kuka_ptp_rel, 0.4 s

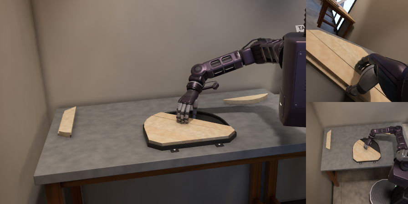R joints 61 75 -81 86 134 -57 -83, 433 -304 34, 2 18 -98, 29 94 18, 56, tips 12 5 104, 17 73 105, 3 74 106, -11 74 102, -23 75 92. Torso joints 658. Base. Camera 187 912 527, 29 -90 -32, -95 -29 -5

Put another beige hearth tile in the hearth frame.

PTP_REL {A1 0.15, A2 -0.28, A3 0.04, A4 0.30, A5 -0.38, A6 0.27, A7 0.66}
GRIP(41.2)
SET_thumb({thumb_x 0.1, thumb_y 1.0, thumb_z -0.1})
